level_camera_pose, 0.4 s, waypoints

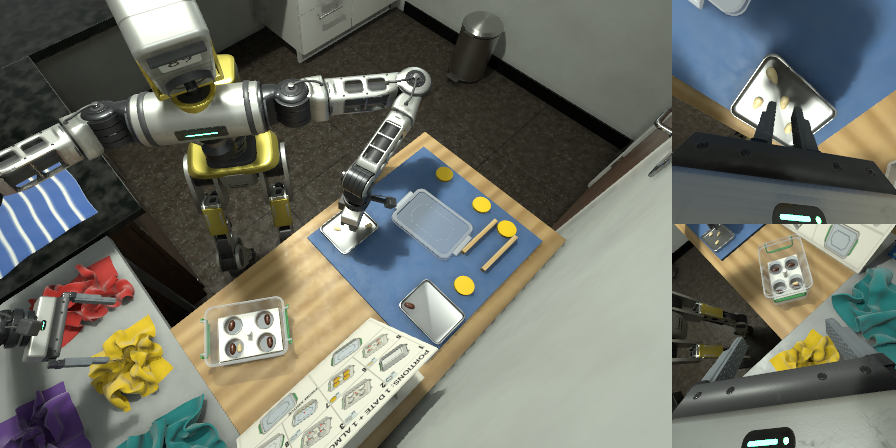R -483 761 144, 70 71 11, 16 0 -99, 110. L 46 908 465, 0 100 0, -36 0 -93, 22. Base. Camera 960, -1 89 45, 100 1 0
R379690286570571511516500401110 L512727366500600500464500407022 B500500500

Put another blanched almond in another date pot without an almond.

L512733366
